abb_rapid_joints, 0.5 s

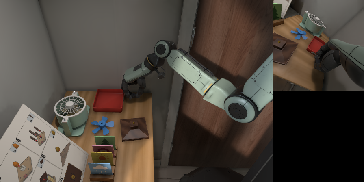R joints 45 7 99 25 -78 -41, 507 -286 805, 1 0 -100, 100 -5 1, 14, tips 19 40 149, 31 73 150, 8 73 149, -14 50 72. Torso joints 661. Base. Camera 468 411 1426, 3 -76 -65, -100 -4 0
MoveAbsJ [44.8,7.0,99.0,24.5,-77.6,-41.1], vmax, fine, tool0;
g_MoveTo 14.0;
Set_thumb [19.2,39.6,148.9];
Set_index [31.1,73.1,149.9];
Set_middle [8.3,72.5,149.3];
Set_ring [-13.7,49.6,72.3];
Set_torso [660.8];
Set_base [0.0,0.0,0.0];

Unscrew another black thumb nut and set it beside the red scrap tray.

MoveAbsJ [46.0,5.3,96.9,25.1,-75.0,-43.8], vmax, fine, tool0;
g_MoveTo 0.3;
Set_thumb [19.8,44.7,147.8];
Set_index [30.4,69.5,149.0];
Set_middle [8.1,71.5,149.0];
Set_ring [-13.7,49.6,72.2];
